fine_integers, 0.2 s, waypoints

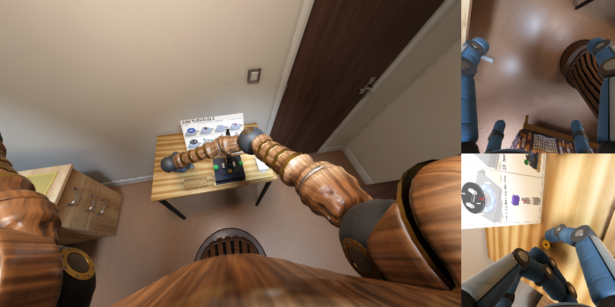R 661 223 103, 55 -5 -83, -64 62 -46, 0, tips 0 33 117, 30 0 179, 0 -6 153, -30 0 179. L 0 674 420, 0 -1 -100, 95 -32 1, 195, tips 0 110 179, 110 0 179, 0 -110 179, -110 0 179. Base. Camera 106 -4 987, 54 -8 -84, -13 -99 0
66063,22340,10273,-11228,23513,-4015,0,0,3317,11734,2952,-43,17919,38,-573,15274,-2995,-6,17869,37,67366,42050,25482,18255,-8,19540,0,10976,17882,10984,0,17878,0,-10983,17879,-10983,0,17879,0,0,0

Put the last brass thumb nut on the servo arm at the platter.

67400,24642,8256,-15056,21645,-5373,0,0,3417,12084,2942,-44,17922,37,-1368,14510,-3027,-6,17911,34,67373,42046,25473,18253,7,19540,0,10979,17881,10986,0,17877,0,-10986,17877,-10986,0,17877,-9,5,0
